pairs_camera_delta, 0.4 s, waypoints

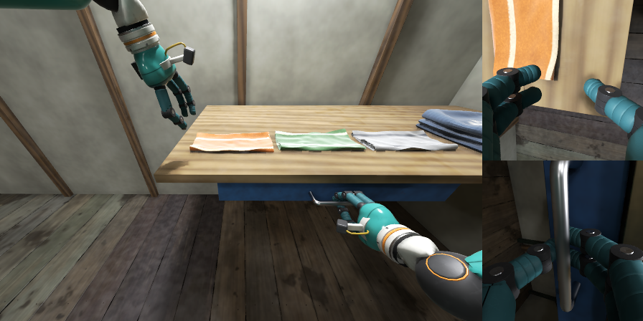R 267 112 430, -1 -18 98, 0 -98 -18, 0, tips 0 -8 146, 12 6 147, -12 6 147. L -140 -110 399, 24 66 72, -1 74 -67, 39, tips 0 29 146, 12 -28 147, -12 -28 147. Base. Head 0 32. Camera 1067, 0 -85 -53

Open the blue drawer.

R: position x=+0 y=+0 z=+0 thumb thumb_x=+0 thumb_y=+23 thumb_z=-14 index index_x=+0 index_y=-18 index_z=-10 middle middle_x=+0 middle_y=-18 middle_z=-10 | L: position x=+0 y=+0 z=+0 thumb thumb_x=+0 thumb_y=+0 thumb_z=+0 index index_x=+0 index_y=+0 index_z=+0 middle middle_x=+0 middle_y=+0 middle_z=+0 | base forward=+0 left=+0 turn_left=+0.0 | head pan=+0.0 tilt=-0.1
